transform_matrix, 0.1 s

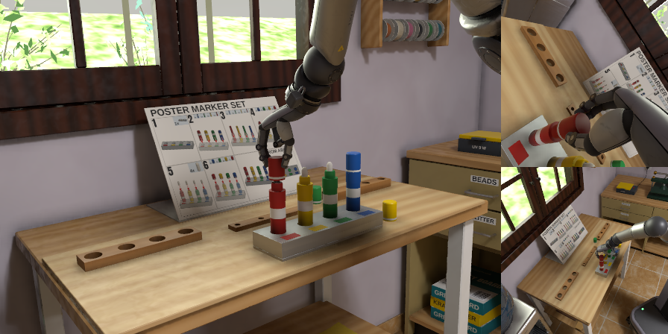R 402 -366 183, 1 1 -100, 74 -67 0, 22, tips 12 21 104, 20 55 105, 5 56 105, -8 36 47. Base. Camera 457 523 365, -1 -98 -21, -100 2 -4
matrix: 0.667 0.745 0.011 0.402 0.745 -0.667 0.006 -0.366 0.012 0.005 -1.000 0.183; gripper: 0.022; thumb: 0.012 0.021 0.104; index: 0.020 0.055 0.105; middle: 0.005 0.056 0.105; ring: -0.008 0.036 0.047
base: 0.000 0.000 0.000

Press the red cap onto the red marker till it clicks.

matrix: 0.667 0.745 0.012 0.402 0.745 -0.667 0.006 -0.366 0.012 0.005 -1.000 0.175; gripper: 0.007; thumb: 0.014 0.042 0.097; index: 0.018 0.046 0.102; middle: 0.005 0.045 0.101
